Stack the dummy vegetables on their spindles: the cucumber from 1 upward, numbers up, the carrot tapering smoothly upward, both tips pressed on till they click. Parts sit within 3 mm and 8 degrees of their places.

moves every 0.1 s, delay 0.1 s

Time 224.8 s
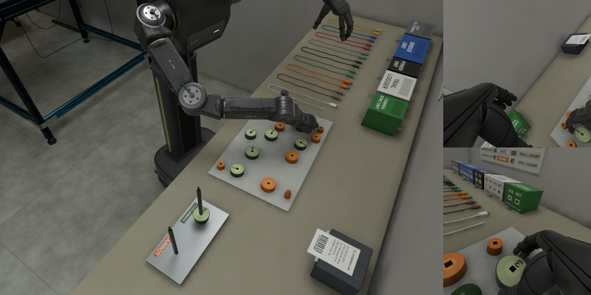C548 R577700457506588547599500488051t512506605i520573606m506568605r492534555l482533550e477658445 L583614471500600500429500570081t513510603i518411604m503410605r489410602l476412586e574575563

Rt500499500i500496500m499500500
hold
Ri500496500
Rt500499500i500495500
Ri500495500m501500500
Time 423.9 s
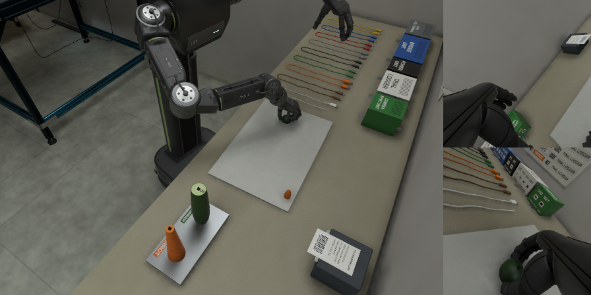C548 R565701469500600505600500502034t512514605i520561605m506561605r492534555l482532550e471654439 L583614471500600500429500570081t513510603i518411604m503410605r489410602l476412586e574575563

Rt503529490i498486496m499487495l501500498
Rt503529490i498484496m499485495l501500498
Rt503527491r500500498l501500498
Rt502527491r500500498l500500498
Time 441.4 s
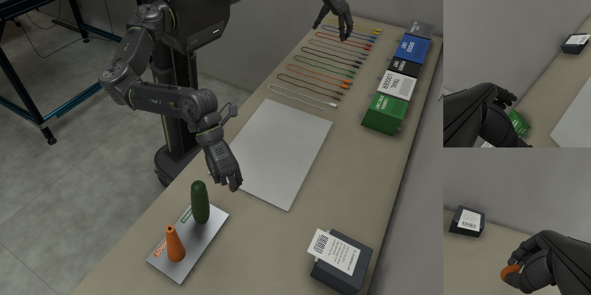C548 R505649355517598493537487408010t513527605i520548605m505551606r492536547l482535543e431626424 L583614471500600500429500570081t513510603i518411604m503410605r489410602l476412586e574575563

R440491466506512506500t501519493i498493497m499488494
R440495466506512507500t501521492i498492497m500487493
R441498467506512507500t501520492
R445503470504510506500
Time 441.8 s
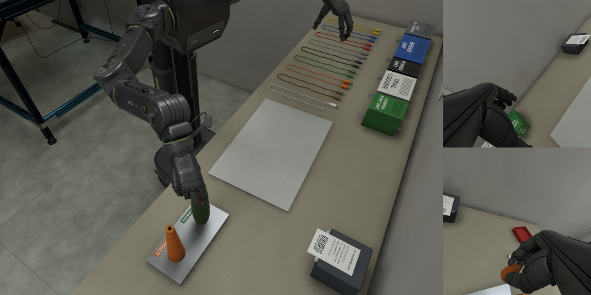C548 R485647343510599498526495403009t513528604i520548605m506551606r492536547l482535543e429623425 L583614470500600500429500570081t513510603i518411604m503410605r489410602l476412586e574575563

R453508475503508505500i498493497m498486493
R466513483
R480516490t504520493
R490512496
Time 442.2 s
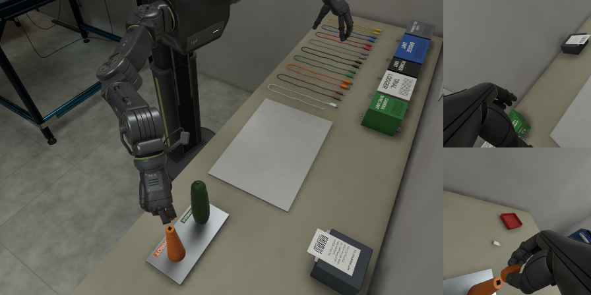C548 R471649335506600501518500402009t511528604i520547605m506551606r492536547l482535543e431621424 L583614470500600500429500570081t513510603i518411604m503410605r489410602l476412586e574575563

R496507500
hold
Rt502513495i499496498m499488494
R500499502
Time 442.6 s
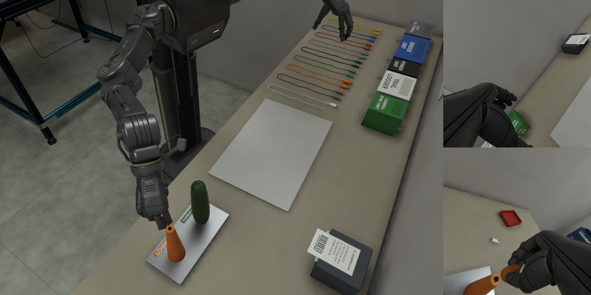C548 R469652334505600501517500402009t513528605i520548605m506551606r492536547l482535543e431622424 L583614471500600500429500570081t513510603i518411604m503410605r489410602l476412586e574575563

hold
R500500502
R501505502497500501500
R501512503494500501500
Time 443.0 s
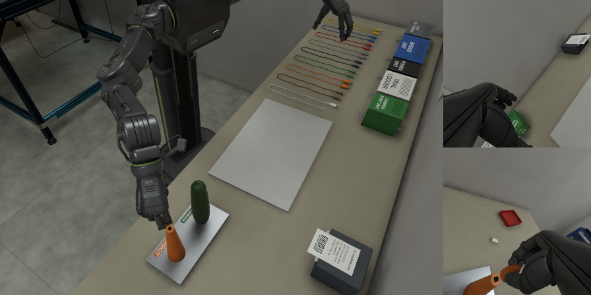C548 R469652334505600501517500402010t513527604i520548604m506550605r492536547l482535543e431622424 L583614470500600500429500570081t513510603i518411604m503410605r489410602l476412586e574575563

R501515503493500501500
R500515503494500501500
R500512503
R500508502
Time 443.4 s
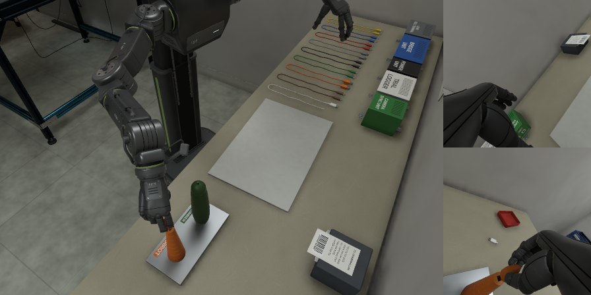C548 R470657334504600494517494402010t513527604i520548604m506550605r492536547l482535543e427626425 L583614470500600500429500570081t513510603i518411604m503410605r489410602l476412586e574575563

R501506502
R500504502
R500503502t500515495i499496499
Rt501517495i499495499m499488494
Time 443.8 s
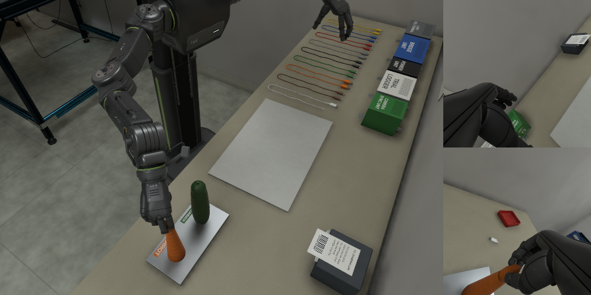C548 R470659335503600493517493402010t514527604i520548604m506550605r492536547l482535543e426627425 L583614471500600500429500570081t513510603i518411604m503410605r489410602l476412586e574575563

Rt501519493i499493498m499486493
Rt501520493
Rm498486492
hold
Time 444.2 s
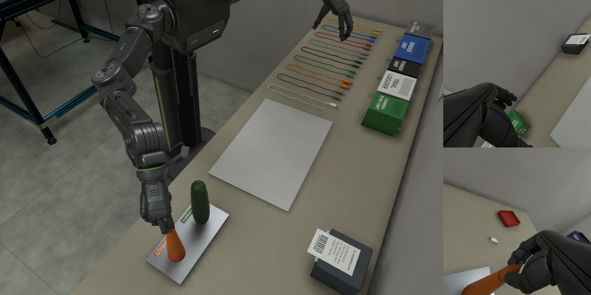C548 R470659334504600493517492402009t513527604i520548605m507550605r492536547l482535543e426627425 L583614471500600500429500570081t513510603i518411604m503410605r489410602l476412586e574575563

hold
R499503501
R499504501
R499505501
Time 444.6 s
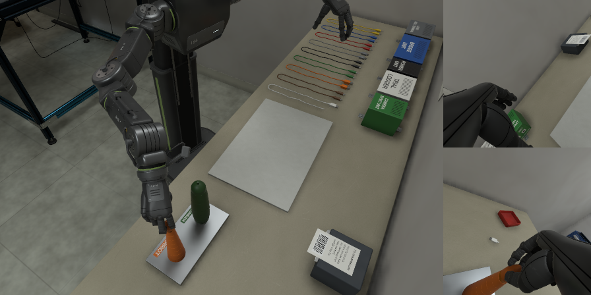C548 R470659335504600493517493402007t514529604i520548605m502550605r492536547l482535543e426627425 L583614471500600500429500570081t513510603i518411604m503410605r489410602l476412586e574575563

R499507501t499518493
R499508500
R499509500t498517493
R499509501
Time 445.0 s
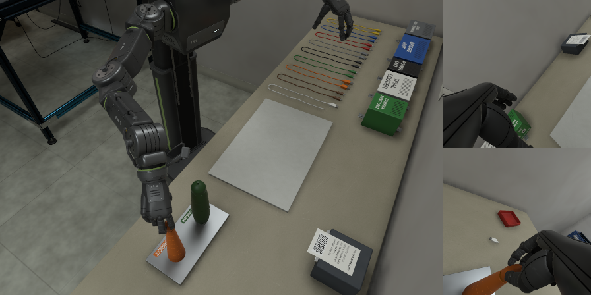C548 R470660335504600493517492402007t515529604i520548605m502550604r492536547l482535543e426628425 L583614471500600500429500570081t513510603i518411604m503410605r489410602l476412586e574575563

R499510501
R499510500t497517494i498493497m503486492
hold
R499504500
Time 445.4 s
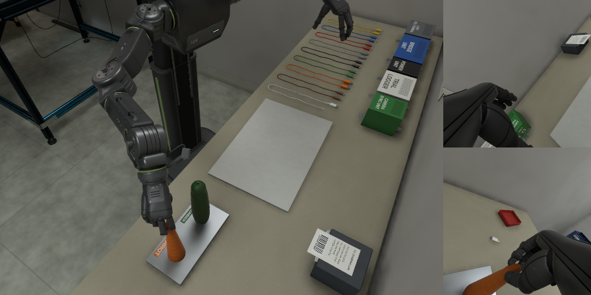C548 R470661335504600493517492402009t514528604i520548605m506551605r492536547l482535543e426628425 L583614471500600500429500570081t513510603i518411604m503410605r489410602l476412586e574575563

R498501500t497519493i499494498m496486494e501495499
Re500496500
Rt499520493i499496499m496485493
R497501500
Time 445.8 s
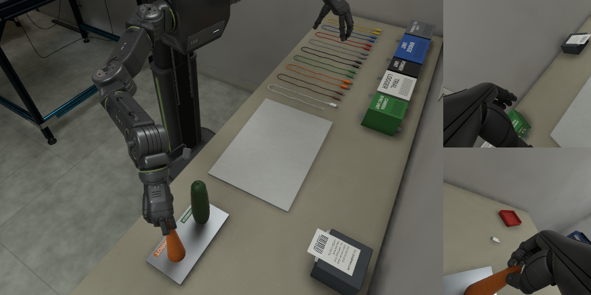C548 R471661335504600493518493402008t511528604i520545604m504551605r492536547l482535543e426627425 L583614471500600500429500570081t513510603i518411604m503410605r489410602l476412586e574575563

hold
hold
R499500501500500500500t501519493m501485492
hold
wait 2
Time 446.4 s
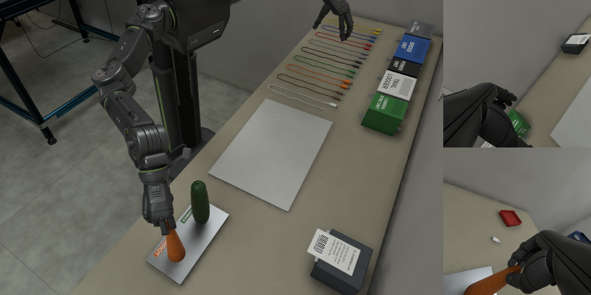C548 R470661335504600493518493402008t512528604i520546604m504551605r492536547l482535543e426627425 L583614471500600500429500570081t513510603i518411604m503410605r489410602l476412586e574575563

R500499501
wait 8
Rt500511497i499498499m500491496
Rt500501500i500499500m500499500
Rt500499500i500501500m500501500
Rt500499500i500502500m500502500
Rt500499500i500503500m500502500
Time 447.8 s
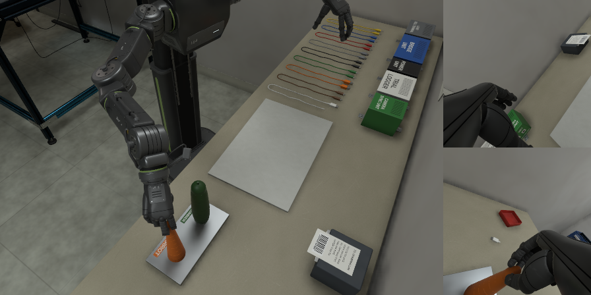C548 R471661335504600493518493402011t512525605i520546604m504552605r492536547l482535543e426627425 L583614471500600500429500570081t513510603i518411604m503410605r489410602l476412586e574575563

Rt500498500i500503500m500503500
R500499502t500493499i500510500m500508500r500499502l500499501
Rt501486499i500515501m501513500r500498505l500498505
Rt501486499i500517501m501514500r500499504l500499504
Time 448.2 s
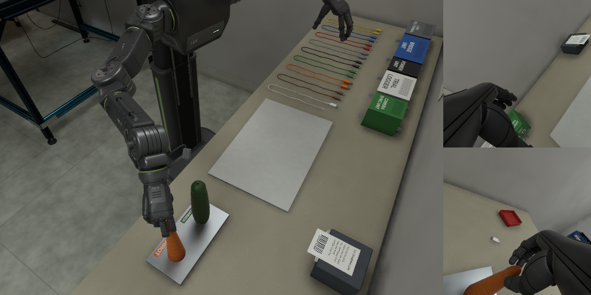C548 R471661335504600493518493402022t512521605i520554604m504558605r492535548l482535543e426627425 L583614470500600500429500570081t513510603i518411604m503410605r489410602l476412586e574575563

Rt500491500m501508500
Ri500506500r500500502l500500501
Rm500501500l500500501
Rl500500501
Rr500500502l500500501
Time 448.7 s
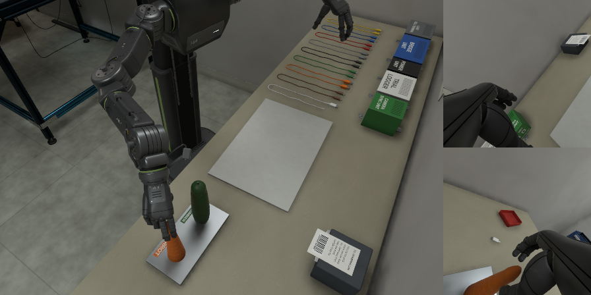C548 R471661335504600493518493402046t512510604i520568605m505569605r492534553l481534548e426627425 L583614471500600500429500570081t513510603i518411604m503410605r489410602l476412586e574575563

R499496502l501500501
R498489501r500500502l501500501
R497478501
R497464501r500500501l500500501
R493452501
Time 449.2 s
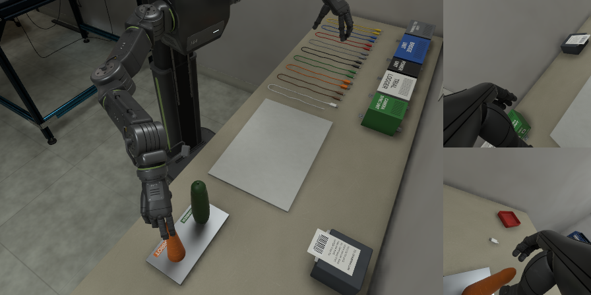C548 R470657334504600493518493402047t512510604i520568605m505569605r492534555l482534549e426626425 L583614470500600500429500570081t513510603i518411604m503410605r489410602l476412586e574575563

R485443499
R474445497
R463454495l500499501
R459467495
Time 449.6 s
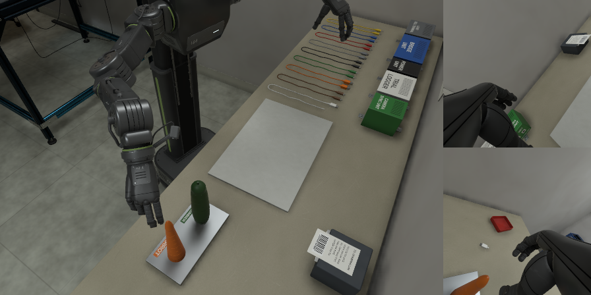C548 R465641333504600493518493402047t512510604i520568605m505569605r492534555l482534549e427620425 L583614471500600500429500570081t513510603i518411604m503410605r489410602l476412586e574575563

R463478496
R472486497
hold
hold
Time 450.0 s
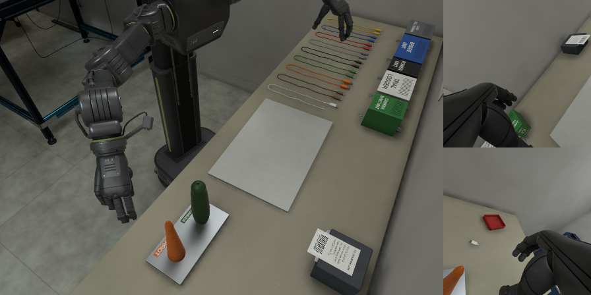C548 R454634331504600494518493402047t512510604i520568605m505569605r492534555l482533550e426615425 L583614470500600500429500570081t513510603i518411604m503410605r489410602l476412586e574575563

hold
hold
R499499502
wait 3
R500499503
hold
R500499503
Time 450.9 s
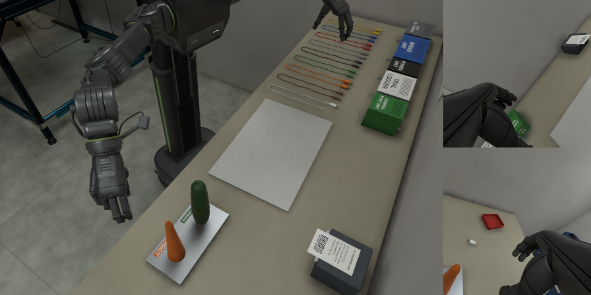C548 R453633331504600493518493402047t512510604i520568605m505569605r492534555l482533550e426615425 L583614470500600500429500570081t513510603i518411604m503410605r489410602l476412586e574575563

hold
hold
hold
hold
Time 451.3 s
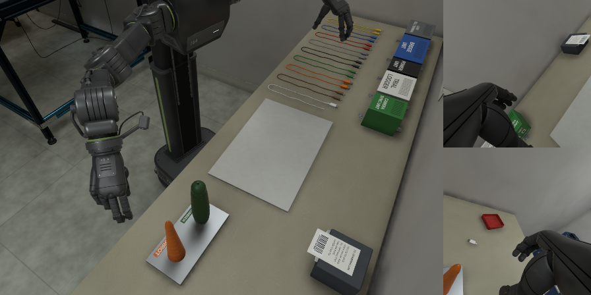C548 R453633331504600493518493402047t512510604i520568605m505569605r492534555l482533550e426615425 L583614471500600500429500570081t513510603i518411604m503410605r489410602l476412586e574575563

hold
hold
hold
hold
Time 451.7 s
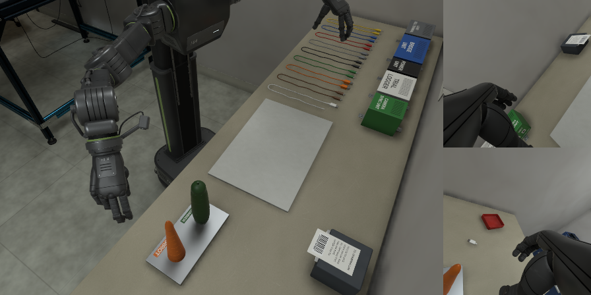C548 R453633331504600493518493402047t512510604i520568605m505569605r492534555l482533550e426615425 L583614471500600500429500570081t513510603i518411604m503410605r489410602l476412586e574575563

done
